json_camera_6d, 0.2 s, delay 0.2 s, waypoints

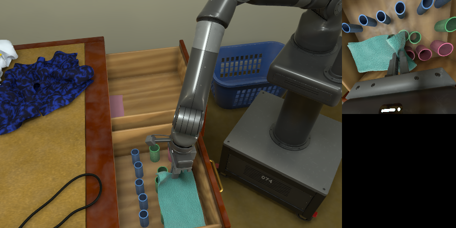R 11 184 1003, -15 74 66, -21 -67 71, 7. Camera 977, 0 -69 -73
{"arm": {"position": [0.011, 0.184, 1.003], "rotation": [-0.965, 0.032, -0.262, -0.215, -0.674, 0.707], "gripper": 0.007}}

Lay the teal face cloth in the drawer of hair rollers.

{"arm": {"position": [0.009, 0.178, 1.009], "rotation": [-0.965, 0.036, -0.261, -0.215, -0.680, 0.701], "gripper": 0.005}}
